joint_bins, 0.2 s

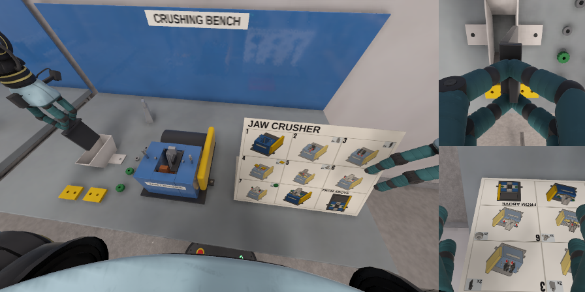R joints 89 100 -56 131 113 -114 -53, 284 -367 271, 0 0 -100, 0 100 0, 112, tips 19 -66 131, 19 66 131, -19 66 131, -19 -66 131. L joints -36 100 46 84 -83 100 -91, 427 523 219, 0 0 -100, -4 -100 0, 0, tips 20 2 127, 19 -5 129, -19 -5 129, -19 5 130. Torso joints 633. Camera 127 8 546, 60 5 -80, 9 -100 0

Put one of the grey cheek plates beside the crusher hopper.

128 128 128 128 128 128 128 255 128 128 128 128 128 128 128 128 128 128 128 128 126 125 125 131 126 122 128 1 128 128 128 128 128 128 128 128 128 128 128 128 128
